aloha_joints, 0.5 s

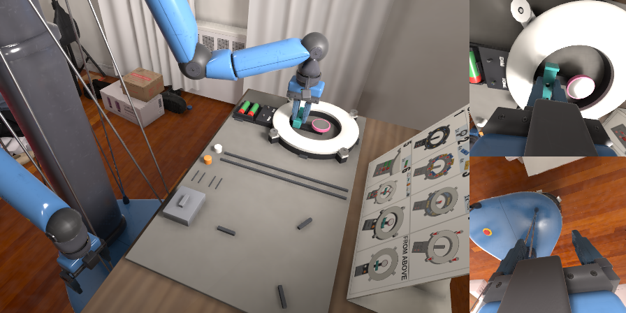R joints -2 -34 86 0 -52 2, 136 -214 554, 0 0 -100, 0 -100 0, 94. L joints 25 14 93 0 -107 70, 474 402 811, 0 0 -100, 100 9 0, 21. Torso joints 659. Base. Camera 658 -408 1393, -32 65 -69, 88 47 3
[0.442, 0.237, 1.624, 0.002, -1.861, 1.216, 0.23, -0.034, -0.592, 1.500, 0.000, -0.909, 0.034, 1.00, 0.659, 0.000, 0.000, 0.000]

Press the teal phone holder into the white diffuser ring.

[0.445, 0.236, 1.590, 0.002, -1.826, 1.214, 0.00, -0.039, -0.591, 1.500, -0.001, -0.910, 0.039, 1.00, 0.659, 0.000, 0.000, 0.000]
